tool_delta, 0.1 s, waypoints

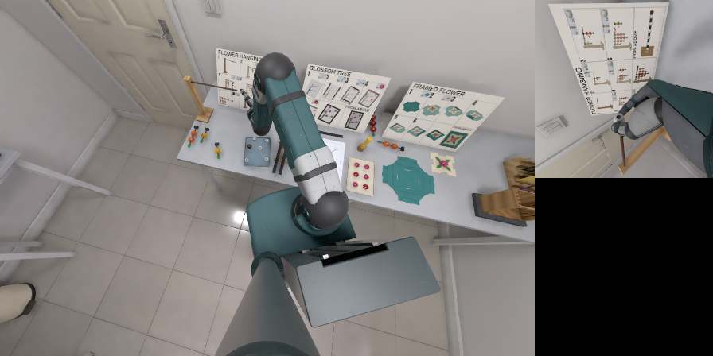R -118 669 714, -57 -37 73, 13 84 53, 7, tips 15 31 124, 16 63 125, 6 44 67. Base. Camera 915, 0 93 36, 100 0 0

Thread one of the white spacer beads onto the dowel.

R493500507511498489493t500504499i500496499m500500500 B500500499
